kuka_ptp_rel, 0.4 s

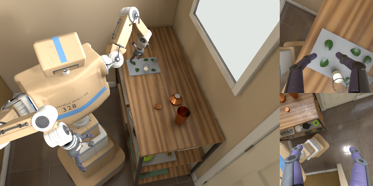R joints 134 23 -94 90 -84 40 -149, 385 -127 1271, 11 28 -95, 70 -70 -13, 126, tips 0 -74 146, 0 74 147. L joints 44 135 -113 111 -41 7 -27, -144 607 961, -26 -1 -96, 1 100 -1, 52, tips 0 34 146, 0 -34 146. Torso joints 580. Base. Camera 748 -217 2182, -41 42 -81, 65 76 7

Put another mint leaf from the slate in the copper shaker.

R: PTP_REL {A1 -0.03, A2 0.09, A3 -0.06, A4 -0.03, A5 0.01, A6 0.00, A7 -0.13}
L: PTP_REL {A1 3.82, A2 -3.15, A3 -7.74, A4 -4.60, A5 3.04, A6 -1.27, A7 -0.32}
L: GRIP(51.9)
